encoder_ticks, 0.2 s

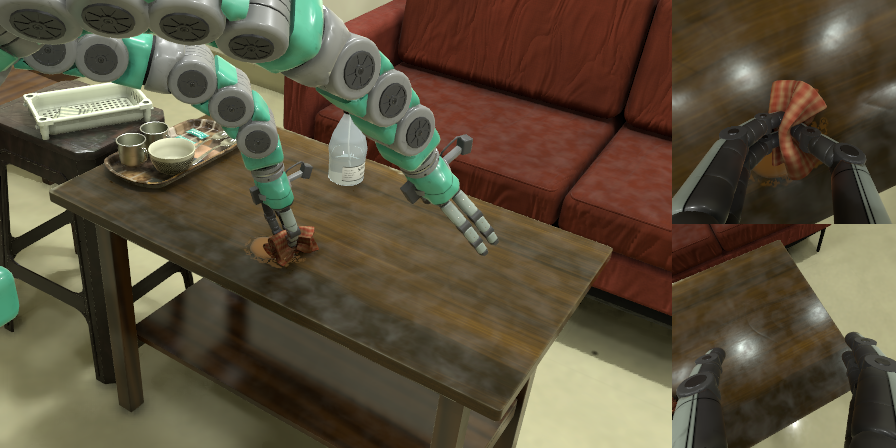R joints 10 14 29 19 125 -7 -82, 668 -666 200, 52 -26 -82, -44 -90 0, 126, tips 0 -75 146, 12 74 146, -12 74 147. L joints -22 30 -13 4 -2 19 110, 688 -335 21, 19 -17 -97, -49 -87 6, 0, tips 0 14 145, 12 -4 147, -12 -2 146. Camera -344 -1029 859, 73 42 -54, 53 -85 6
2165,2209,2376,2269,3469,1972,1113,126,0,-75,146,12,74,146,-12,74,147,1800,2390,1899,2097,2024,2267,3299,0,0,14,145,12,-4,147,-12,-2,146

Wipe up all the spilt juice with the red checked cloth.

2165,2209,2376,2269,3468,1972,1114,126,0,-76,146,12,74,146,-12,74,146,1848,2374,1875,2122,2050,2247,3290,0,0,-14,129,12,20,133,-12,19,134
